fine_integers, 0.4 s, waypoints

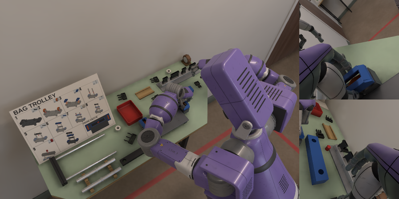R 470 -384 113, 17 -3 -98, 89 44 14, 54, tips 15 12 124, 23 81 125, 6 81 125, -10 40 66. L 449 -190 72, 19 -6 -98, 27 96 -1, 34, tips 15 -22 124, 24 -71 125, 7 -72 125, -10 -43 56. Base. Camera 59 634 1223, 37 -49 -79, -77 -63 3
47042,-38407,11272,15834,25218,946,5447,1515,1185,12440,2343,8142,12549,608,8122,12547,-1017,3994,6570,44889,-19044,7174,3922,29132,-563,3401,1468,-2243,12394,2398,-7120,12524,676,-7169,12480,-1007,-4267,5616,0,0,0

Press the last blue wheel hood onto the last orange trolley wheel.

47017,-38392,11247,15834,25219,946,5450,1528,1133,12435,2341,8157,12550,611,8188,12545,-1017,4002,6526,44818,-19074,6364,3918,29123,-572,1923,1734,-5209,11471,2240,-5602,12109,597,-5700,11983,-1005,-4271,5609,-5,21,-1
